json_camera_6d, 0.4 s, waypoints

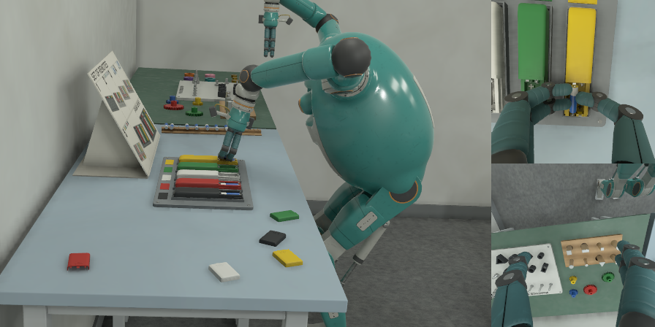R 88 -431 2495, -6 95 29, -2 29 -96, 126, tips 0 -75 146, 12 74 147, -12 74 147. L -61 -14 1788, -34 90 26, -6 -29 95, 4, tips 0 12 129, 12 -9 130, -12 -9 130. Base. Camera 537, 6 -96 -29
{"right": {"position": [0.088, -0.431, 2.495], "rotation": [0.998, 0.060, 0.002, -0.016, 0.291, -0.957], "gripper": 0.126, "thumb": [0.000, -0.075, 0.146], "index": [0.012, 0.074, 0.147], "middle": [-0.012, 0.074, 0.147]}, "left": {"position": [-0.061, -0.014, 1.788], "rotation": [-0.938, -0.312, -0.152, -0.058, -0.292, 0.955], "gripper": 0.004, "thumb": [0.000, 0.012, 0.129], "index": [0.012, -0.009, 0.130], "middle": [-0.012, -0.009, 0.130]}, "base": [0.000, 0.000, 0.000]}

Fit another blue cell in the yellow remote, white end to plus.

{"right": {"position": [0.088, -0.431, 2.495], "rotation": [0.998, 0.061, 0.002, -0.016, 0.291, -0.957], "gripper": 0.126, "thumb": [0.000, -0.075, 0.146], "index": [0.012, 0.074, 0.147], "middle": [-0.012, 0.074, 0.147]}, "left": {"position": [-0.059, -0.014, 1.787], "rotation": [-0.938, -0.312, -0.153, -0.058, -0.293, 0.954], "gripper": 0.000, "thumb": [0.000, 0.008, 0.127], "index": [0.012, -0.006, 0.129], "middle": [-0.012, -0.006, 0.128]}, "base": [0.000, 0.000, 0.000]}
